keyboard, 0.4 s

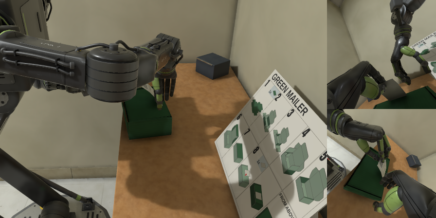R -6 495 848, 1 99 -16, -5 16 99, 52, tips 15 14 124, 21 80 125, 4 81 126, -12 80 122, -28 82 109. L -66 467 937, 83 53 15, -49 84 -24, 0, tips 15 -37 123, 20 -47 125, 4 -50 125, -13 -47 121, -27 -49 109. Base. Camera 1422, 1 52 85, 100 -2 0

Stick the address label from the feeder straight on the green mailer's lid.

L> a17 f25 s3
